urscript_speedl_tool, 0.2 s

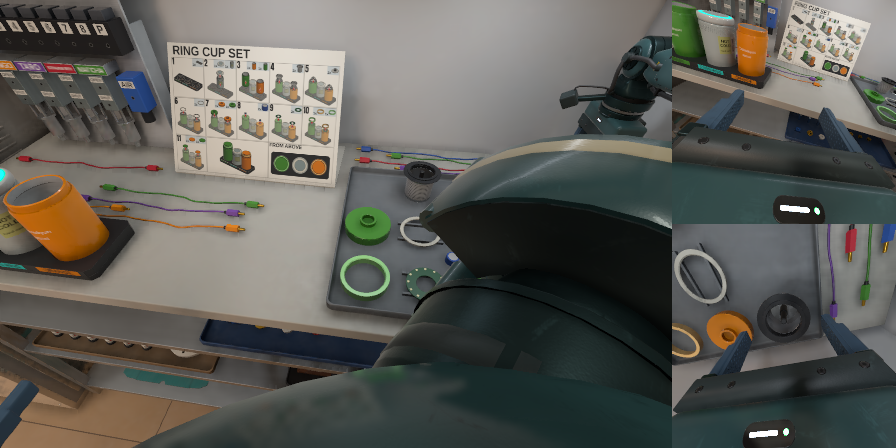R 499 373 521, 0 100 0, 15 0 99, 98. L -386 356 96, 0 18 98, 100 0 0, 105. Base. Head -48 46. Camera 484, 0 72 70, 100 0 0

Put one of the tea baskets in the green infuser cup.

speedl(in_tool([-0.007, -0.004, 0.100, 0.00, 0.00, 0.00]), a=5) # right
rq_move(27) # right
speedl(in_tool([0.000, 0.000, 0.000, 0.00, 0.00, 0.00]), a=5) # left
rq_move(11) # left
set_base([0.000, 0.000, 0.00])
set_head([0.00, 0.00])
